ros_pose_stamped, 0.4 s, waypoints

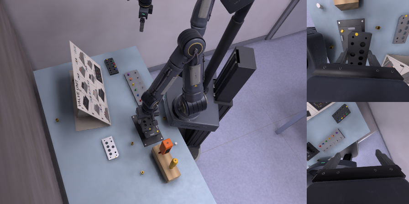R 359 -266 321, 0 0 -100, 0 -100 0, 110. L 274 247 129, 0 0 -100, 94 34 0, 58. Base. Camera 339 835 1349, -7 -50 -86, -99 -8 12
right_pose: {position: {x: 0.3586, y: -0.2656, z: 0.3213}, orientation: {x: 1.000, y: -0.001, z: 0.000, w: 0.000}}
right_gripper: {position: 0.1100}
left_pose: {position: {x: 0.2742, y: 0.2467, z: 0.1288}, orientation: {x: 0.576, y: 0.817, z: 0.002, w: 0.001}}
left_gripper: {position: 0.0579}
base: {forward: 0.0000, left: 0.0000, turn_left: 0.000}

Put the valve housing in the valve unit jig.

right_pose: {position: {x: 0.3587, y: -0.2655, z: 0.3213}, orientation: {x: 1.000, y: -0.001, z: 0.001, w: 0.000}}
left_pose: {position: {x: 0.2559, y: 0.2330, z: 0.0991}, orientation: {x: 0.514, y: 0.858, z: 0.002, w: -0.001}}
left_gripper: {position: 0.0403}
base: {forward: 0.0001, left: 0.0000, turn_left: 0.000}
